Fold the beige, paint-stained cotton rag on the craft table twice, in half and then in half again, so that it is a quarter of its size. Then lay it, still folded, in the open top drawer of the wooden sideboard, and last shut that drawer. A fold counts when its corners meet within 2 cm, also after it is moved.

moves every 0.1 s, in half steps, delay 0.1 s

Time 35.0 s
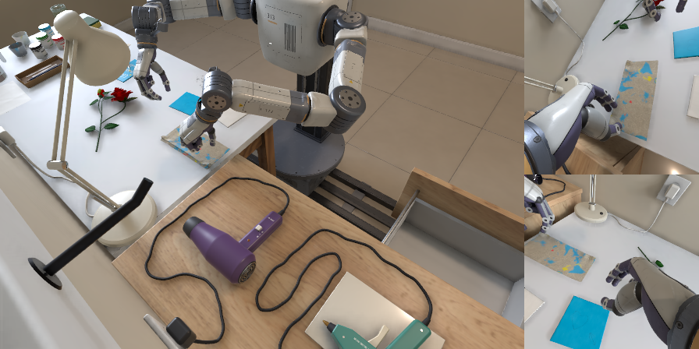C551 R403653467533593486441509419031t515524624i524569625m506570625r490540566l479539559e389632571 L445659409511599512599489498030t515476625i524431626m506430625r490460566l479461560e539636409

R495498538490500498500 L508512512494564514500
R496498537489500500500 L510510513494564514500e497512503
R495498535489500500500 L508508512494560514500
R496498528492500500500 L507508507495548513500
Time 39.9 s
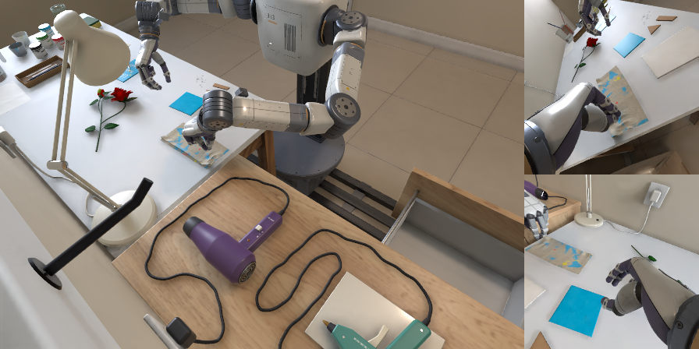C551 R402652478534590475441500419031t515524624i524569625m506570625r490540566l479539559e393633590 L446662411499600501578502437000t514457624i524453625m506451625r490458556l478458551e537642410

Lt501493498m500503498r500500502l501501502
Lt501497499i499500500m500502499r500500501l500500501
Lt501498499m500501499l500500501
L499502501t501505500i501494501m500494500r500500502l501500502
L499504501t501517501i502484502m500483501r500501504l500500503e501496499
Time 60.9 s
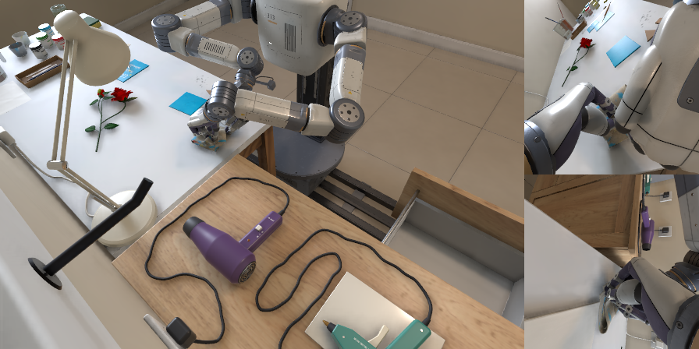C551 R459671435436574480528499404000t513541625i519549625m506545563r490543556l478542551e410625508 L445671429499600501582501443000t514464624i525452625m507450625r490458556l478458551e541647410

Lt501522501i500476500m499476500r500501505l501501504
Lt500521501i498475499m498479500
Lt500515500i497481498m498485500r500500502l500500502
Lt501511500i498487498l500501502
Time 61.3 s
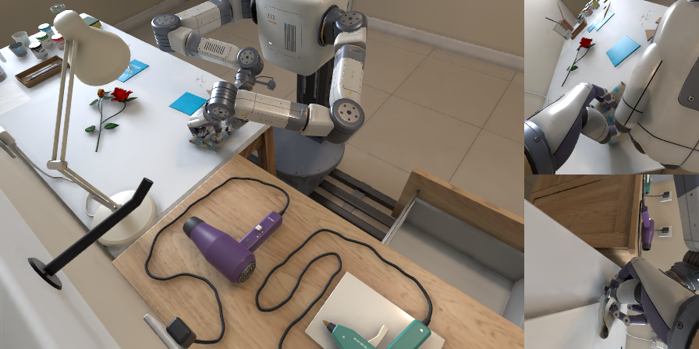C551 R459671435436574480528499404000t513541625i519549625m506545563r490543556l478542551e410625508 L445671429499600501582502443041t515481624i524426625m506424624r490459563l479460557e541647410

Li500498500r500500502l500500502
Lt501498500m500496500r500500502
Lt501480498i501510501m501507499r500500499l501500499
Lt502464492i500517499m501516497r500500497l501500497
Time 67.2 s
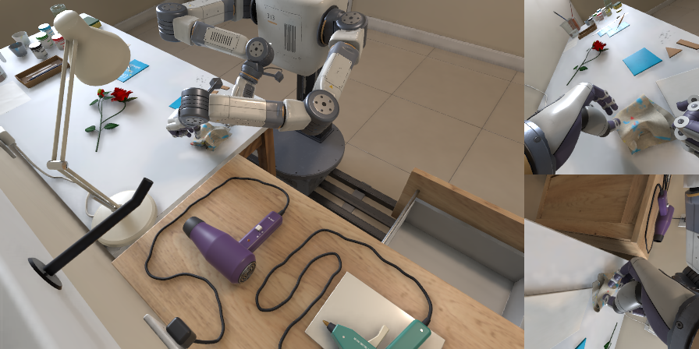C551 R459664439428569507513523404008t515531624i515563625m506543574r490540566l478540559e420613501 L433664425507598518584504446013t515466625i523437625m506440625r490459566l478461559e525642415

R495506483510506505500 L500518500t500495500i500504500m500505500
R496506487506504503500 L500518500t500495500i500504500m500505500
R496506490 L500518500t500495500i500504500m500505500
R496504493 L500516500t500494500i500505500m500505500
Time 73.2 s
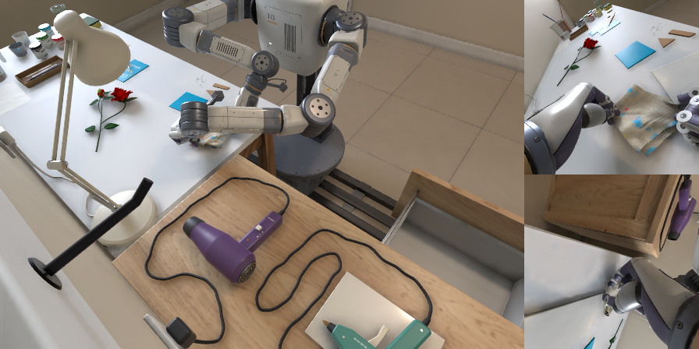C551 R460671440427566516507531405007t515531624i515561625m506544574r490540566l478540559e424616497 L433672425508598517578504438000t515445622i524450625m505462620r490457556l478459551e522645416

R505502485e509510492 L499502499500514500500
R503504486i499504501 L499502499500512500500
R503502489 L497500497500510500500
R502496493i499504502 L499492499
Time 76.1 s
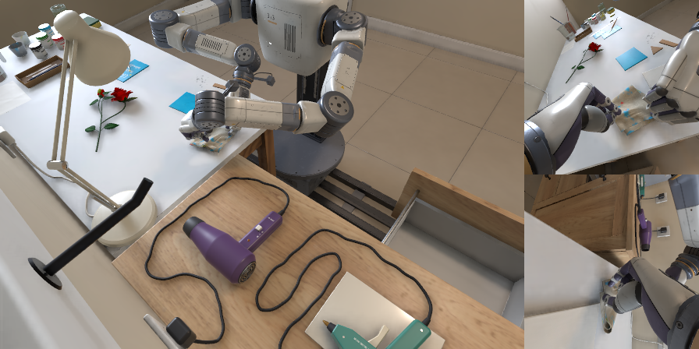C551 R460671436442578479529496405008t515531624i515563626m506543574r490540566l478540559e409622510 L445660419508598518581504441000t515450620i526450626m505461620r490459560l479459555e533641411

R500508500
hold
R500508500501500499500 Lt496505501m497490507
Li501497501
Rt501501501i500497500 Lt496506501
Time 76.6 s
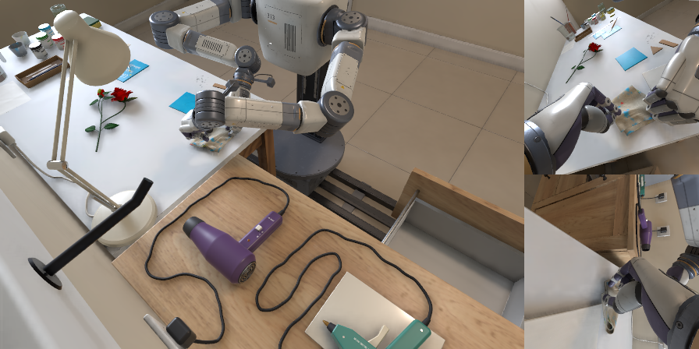C551 R460672436442578478529495405008t514531624i515563626m506543574r490540566l478540559e409623510 L445660419508598518581504441000t515451620i526450626m505461620r490459560l479459555e533641411

Rt501504501i501495500 Lt496505500
R500506500i501494500 Li501499500
Rt501507500i501493500 L499500499t496505501
Rt501507499i501492499 Li500501500
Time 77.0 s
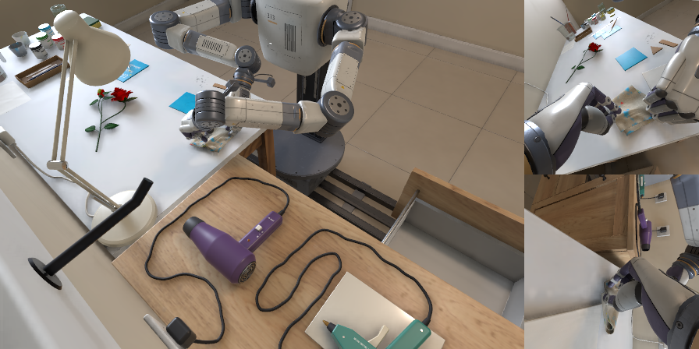C551 R460672436442578478529495405005t514533625i515561626m506543574r490540566l478540559e409623510 L445660419508598518581504441000t514453619i527448626m502453626r490459560l479459555e533641411

Rt501507499i501491499 Lm499499500
Rt500506500i501491499 Lt497502501m500499500
Rt500504500i501496499 Li499500500
Rt500505500 Li498501500
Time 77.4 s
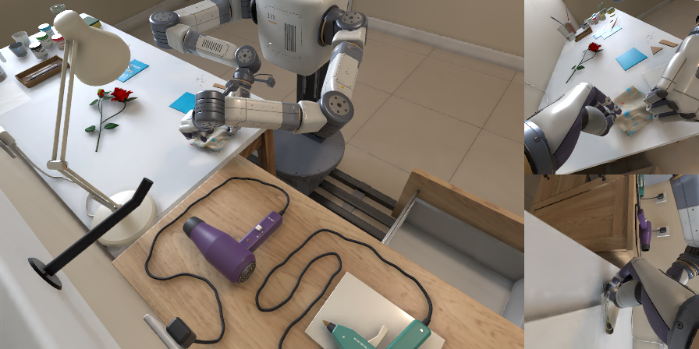C551 R460672436442578478529495405000t515540624i516557627m506543574r490540566l478540559e409623510 L445660419508598518581504441000t513454619i527449626m502452626r490459560l479459555e533641411

Rt500506499
Lt497501501
Rt501506498i502491498 Li499501500m500501499
Rt501511495i502485495m500500497r500500498l501500499 Lt497501501
Rt502516493i503480492r500500497l501500497
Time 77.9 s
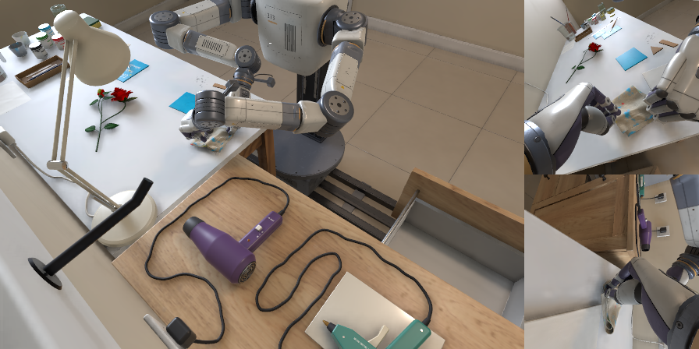C551 R460672436442578478529495405000t515541625i516555626m506543574r490540566l478540559e409623510 L445660419508598518581504441000t513454620i525450626m502451626r490459560l479459555e533641411

Rm500500497r500500497
Rm500500497r500500497l501500498 Li499502499m501501499
Ri496487494m500500497r500500497l501501498
Ri496494497m500500497r500500497l500500498
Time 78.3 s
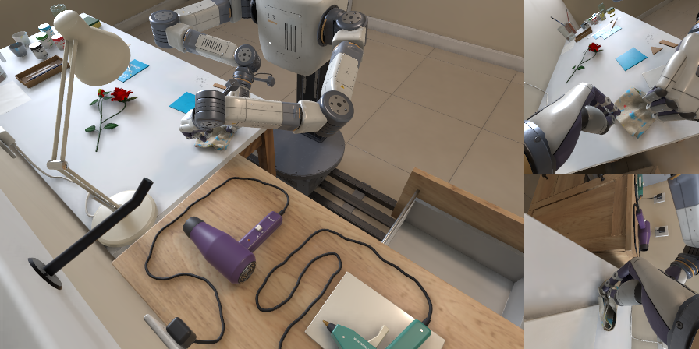C551 R460671436442578478529494405000t512548622i523543623m506544570r490540563l479540556e409623510 L445660419508598518581504441000t513454620i524450626m502451626r490459560l479459555e533641411

Rm500500497r500500497l500500498
Rt507508498i500494498m500500497r500500497l500500498
Rm500500497l500501498
Rm500500497r500501498l500501498
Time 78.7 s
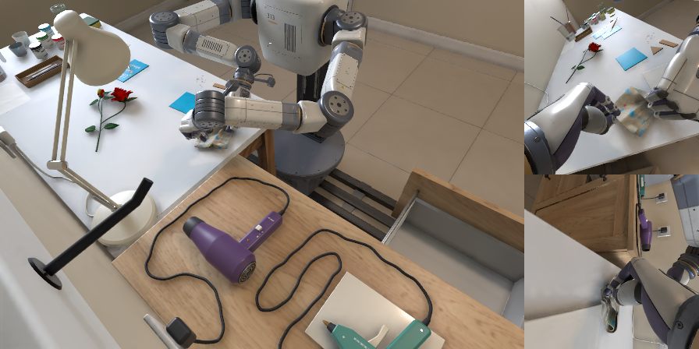C551 R460672436442579478529495405000t508549621i518542622m506544567r490540559l479540553e409623510 L445660419508598518581504441000t513454620i524450625m502451626r490459560l479459555e533641411

Rt508510497i501493496m500500497
Rm500501497l500501499
Rr499501499
Ri501493497 Lm500502499
R499504501t508506499i500497499m500499501r500501501l500500501 Lt497504501i499499500m500500499r500500501l501501501
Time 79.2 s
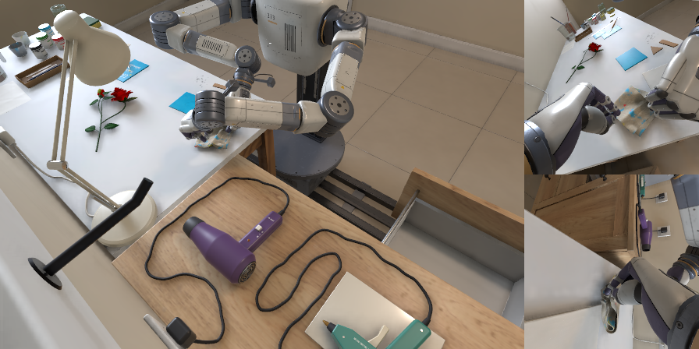C551 R460672436442579478529495405000t508549622i518542622m506546563r490541557l478542551e409623510 L445660419508598518581504441000t513454620i524450625m502451626r490459560l479459555e533641411

R499502501t508494502i499508502m500501503r500498503l501499504 Lt497512502i500493501m500493500r500500502l501501502
R499500501t507484502i497518503m500497507r500499505l501498506 Lt497519502i501490500m501487501l500502503
R497496500t508482502i497521503m500499506l500499503 Lt498518501i500487500m501486501r500500502l500501503
R500496500i496523504m500500506r500500503l500500502 Lt500510501m501491500r500500502
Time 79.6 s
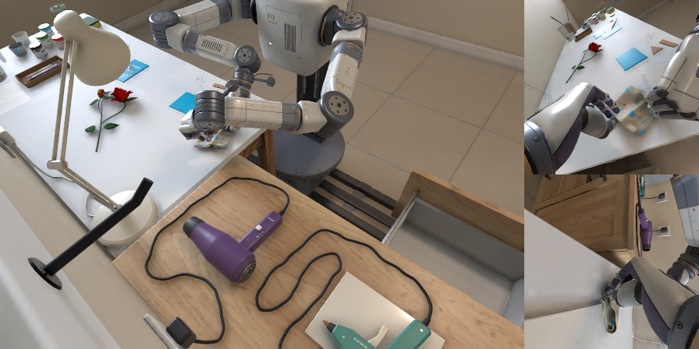C551 R460672436442579479529496405000t508545621i518546622m506544568r490540561l479540556e409623510 L445660419508598518581504441010t510467622i524443626m502442626r490459562l479461557e533641411

R500496500i497519502m500500502r500500502l500500502 Lt502504501m501496499r500500502l500500502
R500496500i499504500m500500502r500500502 Lt502500501r500500502
Ri500498500m500500502r500500502 Lt502499501m501499500
R500496500t500503500m500499502r500500502l500499502 Lt502499501m502500500r500501501
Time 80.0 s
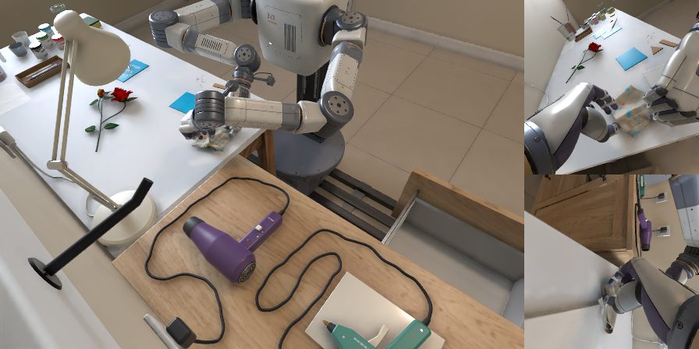C551 R460671436442579479529496405010t515531624i515567625m506544572r490540564l478540558e409622510 L445660419508598518581504441023t512473623i524435626m504435625r490459565l478461559e533641411

R500492500t500510498i501492498m500499500r500501500l501499500 Lm502500500r500501501
R501488504t501516496i502487496m500500497r500500497l500500498
R502484511t500496500i500500501m500500501r500500501l500500501 L501498501t501499500
R501476524i499505502e491494511 L505496506499496501500
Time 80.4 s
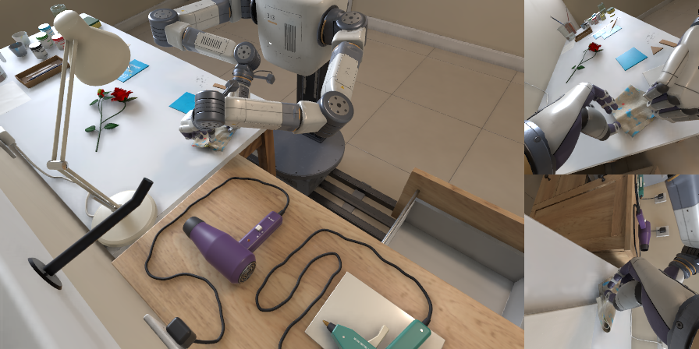C551 R460669437442579479530496405000t516542622i516556623m507544572r490540563l479539558e409621511 L445660419508598518581504441023t513473624i524435626m506435626r490460566l478461559e533641411

R497468538501500501500t499490503r500500502l500500502e487488518 L510496513496492501500
R491472555503500503500r500500501e482478528 L515496522493486501500t501499500
R485478569504500507500e478476535 L519498529491480503500
R481482570504500507500 L524498535489476502500t501500500
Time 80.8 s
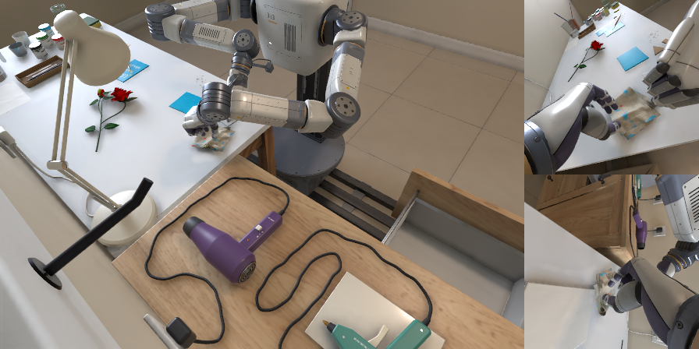C551 R459663446441578479530497405008t515531625i515563626m507543575r490540566l478539560e406618514 L447659422506599515585503448022t514472624i524435626m506435626r490460566l478461559e537641410

R481486562504500504500 L527498538489472502500
R480494552 L529500539487470504500
R482500545 L530502541486468505500
R485502533 L526502536489472502500
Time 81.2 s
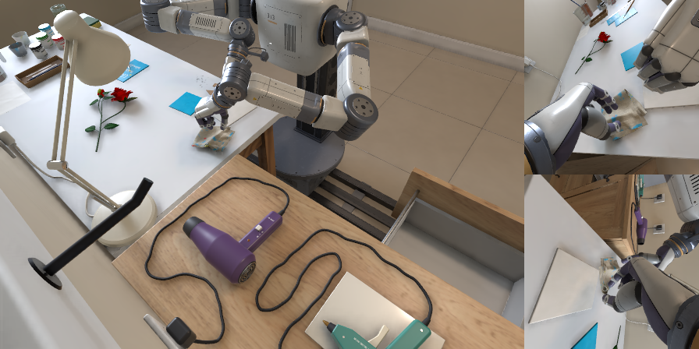C551 R455661459439577480530500405008t515531625i515563626m507543575r490540566l478539560e401615523 L453659430501600506594501466022t515472624i524435626m506435626r490460566l478461559e548642408

R488500525 L520502528491478503500
R491500514 L512502516496488501500
hold
hold
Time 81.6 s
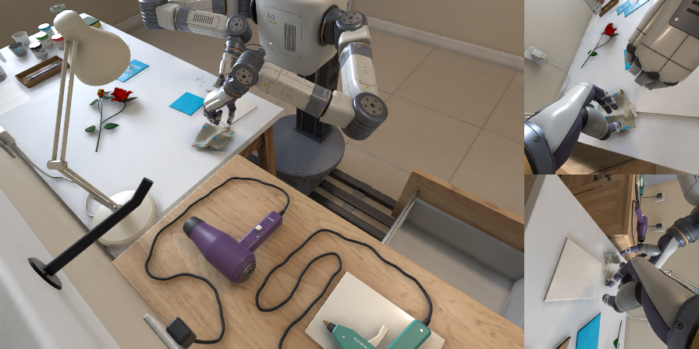C551 R452661463439577481530500405008t515531625i515563626m507543575r490540566l478539560e398615528 L456660434499600500598501479022t515472624i524435626m506435626r490460566l478461559e554641407

L487500495t500502500i500498500m501497500
L475500494499504499500e476490501
R500500500 L459502489499506496500m500498500
L448502486499506496500
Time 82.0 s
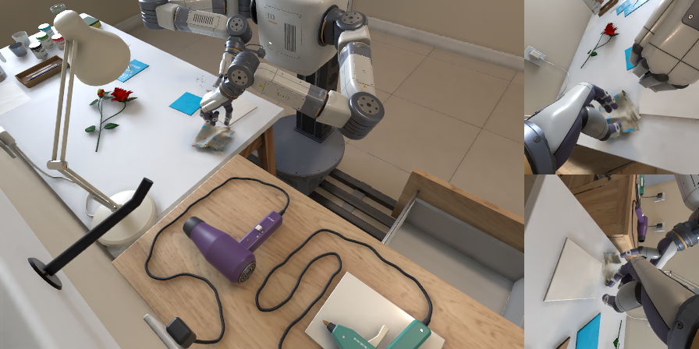C551 R452661463439577481530500405008t515531625i515563626m507543575r490540566l478539560e398615528 L453660433500600500597500478026t515474624i524433626m507433626r490460566l478461559e552640407

L445506486499506496500
L448506486499506496500
L454510486499504496500
L462514489499502499500
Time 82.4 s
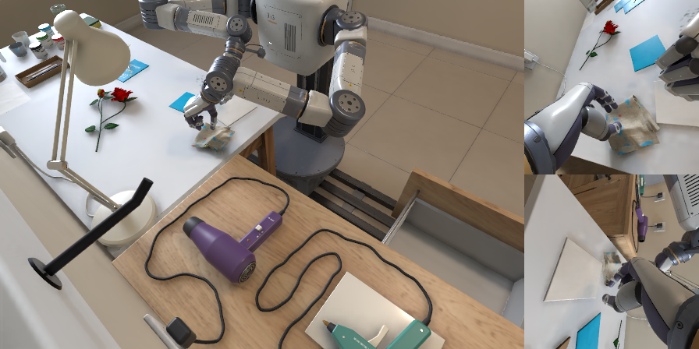C551 R452661463439577481530500405008t515531625i515563626m507543575r490540566l478539560e398615528 L442661430504600500596496473026t515474624i524433626m506432626r490460566l478461559e540639409

L473514492
L482512495
L490506498
hold
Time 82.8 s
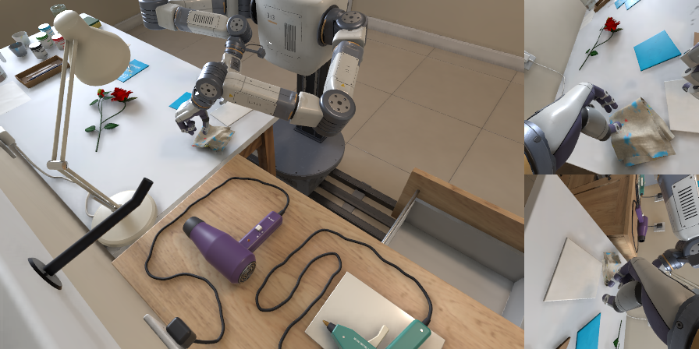C551 R452661463439577481530500405008t515531625i515563626m507543575r490540566l478539560e398615528 L436664429504600499596496473026t515474624i524433626m506432626r490460566l478461559e534639411

L501500499
hold
hold
hold
L496508501500504500500
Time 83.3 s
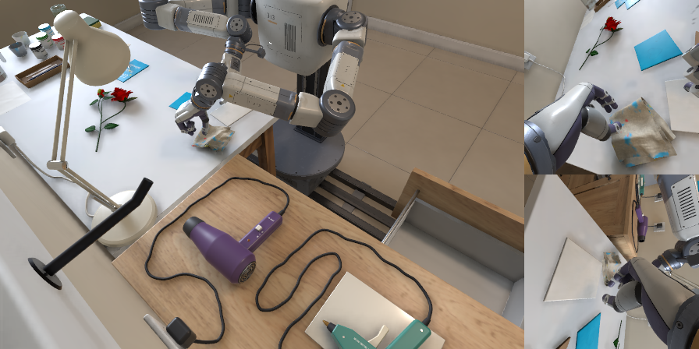C551 R452661463439577481530500405008t515531625i515563626m507543575r490540566l478539560e398615528 L436664428504600499596496473026t515474624i524433626m506432626r490460566l478461559e534639411

L491518503500506500500
L490526504500506500500
L490526504500506500500
L493522501
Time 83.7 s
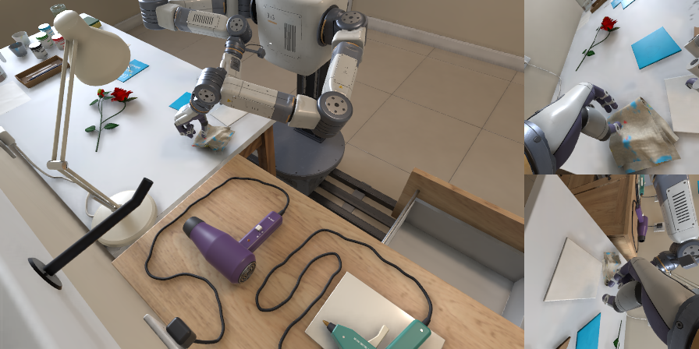C551 R452661463439577481530500405008t515531625i515563626m507543575r490540566l478539560e398615528 L435668429504600499595496469026t515474624i524433626m506432626r490460566l478461559e533641411

L497520500500502500500
L500516500
L500512500
L500506500
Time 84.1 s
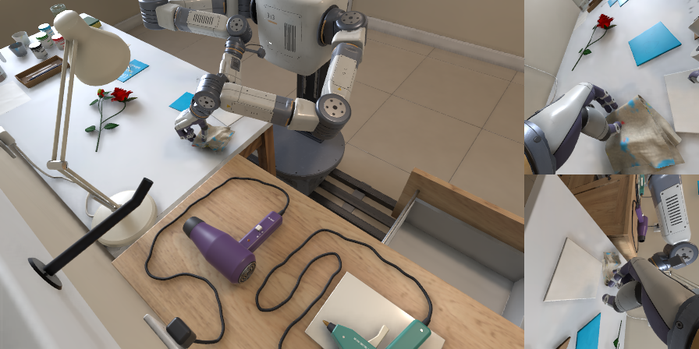C551 R452661463439577481530500405008t515531625i515563626m507543575r490540566l478539560e398615528 L434671429504600499595496468026t515474624i524433626m506433626r490460566l478461559e533643412

hold
Li500499500
hold
Lt501495500i500505500m500505500
Lt501496500
Lt500496500i500506500m500505500
Lt500496500i500506500m500506500
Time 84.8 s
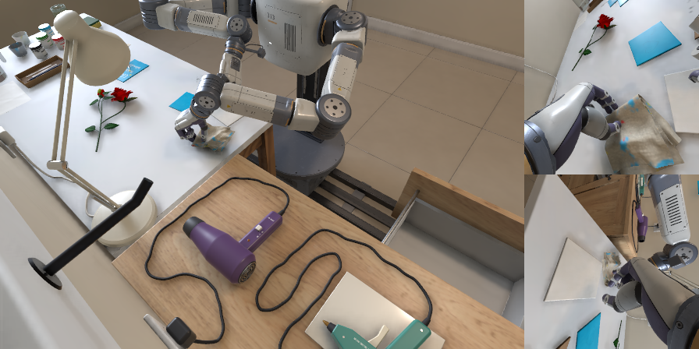C551 R453661463439577481530500405008t515531625i515563626m507543575r490540566l478539560e398615528 L434671429503600499595496468020t515472624i524436626m506436626r490460566l478461559e533644412

Lt500496500i500506500
Lt500495500i500506500m500506500
Lt500495500i500506500m500506500
Lt500494500i500507500m500506500
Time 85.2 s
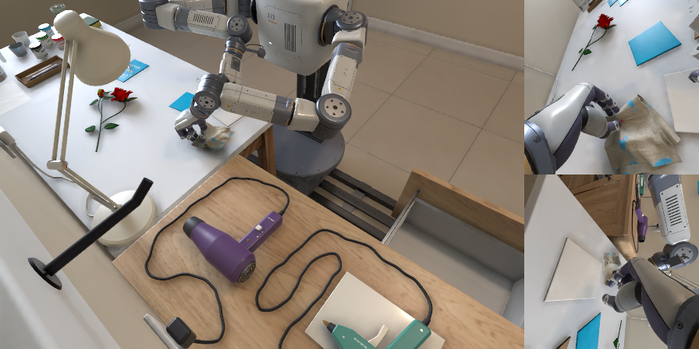C551 R453661463439577481530500405008t515531625i515563626m507543575r490540566l478539560e398615528 L434671429504600499595496468012t515469625i524443626m506442626r490460566l478461559e533644412

Lt501493499i500507499m500506499
Lt501497499i499508498m500507499
Lm500506499
Lt501492498i499503499m500503498
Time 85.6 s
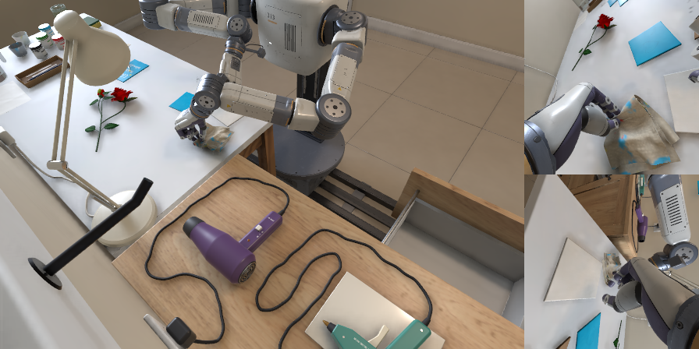C551 R453661463439577481530500405008t515531625i515563626m507543575r490540566l478539560e398615528 L434671429504600499595496468003t514467625i524450626m506448626r490460566l478461559e533643412

Lt502483496i498506498m499505496r500500498l501499498
Lt503476492i497509496m499508494r500500497
Lt503476492m499509495r500500497l501500497
Lm499510495r500500497l501500497
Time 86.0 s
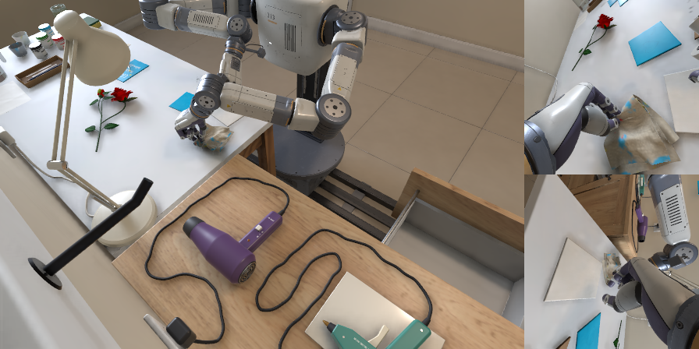C551 R453661463439577481530500405008t515531625i515563626m507543575r490540566l478539560e398615528 L434671429504600499595496468000t514465625i524451625m506449625r490460564l479461558e533644412

Li496511496r500500497
Lr500500497l500500498
Lr500500497l500500498
Lt503476491l500500498
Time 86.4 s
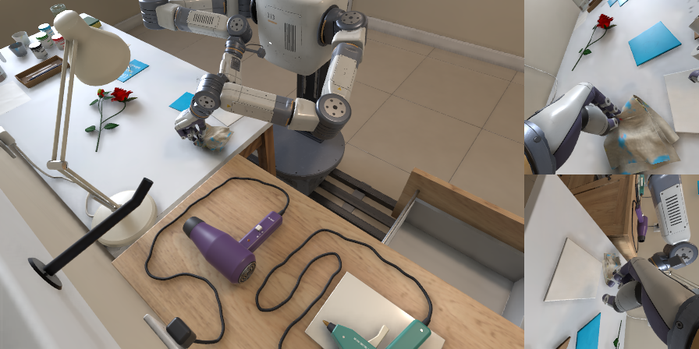C551 R453661463439577481530500405008t515531625i515563626m507543575r490540566l478539560e398615528 L434671429504600499595496468000t514465625i525451625m505450625r490460561l479461555e533644412

L501502499r500499497l500499498
L501494499
L502482496l500499499
L502468496r499499499l500499499
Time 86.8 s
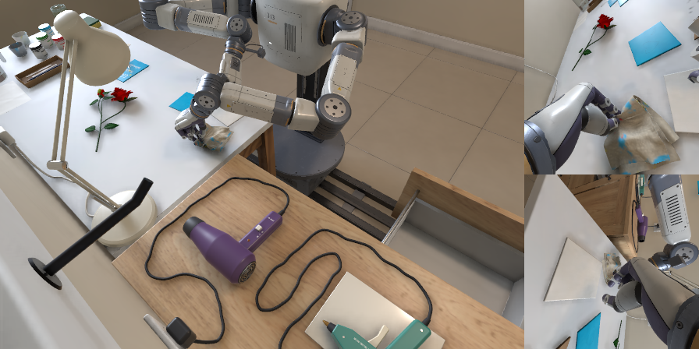C551 R452661463439577481530500405008t515531625i515563626m507543575r490540566l478539560e398615528 L434671429504600499595496468000t514465625i525451625m505450625r490459557l479460552e533643412

L500456494501504501500m500510495
L499448493501510501500r500499499l500499499
L498444489501516501500r500498499
L498442489500520503500e484466501
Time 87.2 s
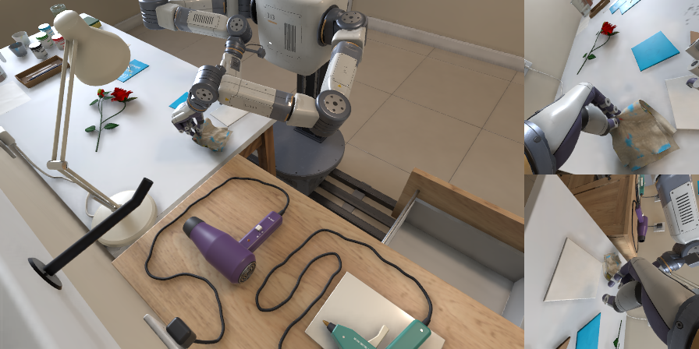C551 R452661463439577481530500405008t515531625i515563626m507543575r490540566l478539560e398615528 L434662428503600499593497465000t514465625i525451625m505450625r490458557l478459551e531639412

L493442490500522503500e481464504
L489446494503522503500
L483452497503522503500
L477456499501522501500
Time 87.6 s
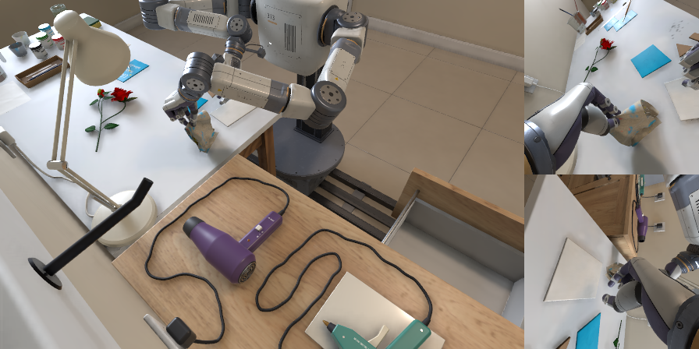C551 R453661463439577481530500405008t515531625i515563626m507543575r490540566l478539560e398615528 L433650426501600500587499451000t514465625i525451625m505451625r490457556l478458551e527633413

L477460499501520501500
L482468501500514503500
L489480500500510503500
hold
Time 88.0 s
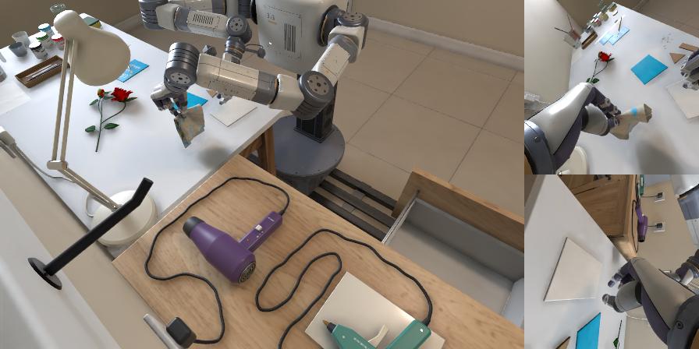C551 R452661463439577481530500405008t515531625i515563626m507543575r490540566l478539560e398615528 L428642426499600501579501439000t514465625i525451625m505451625r490457556l478458551e519627416

hold
hold
hold
hold
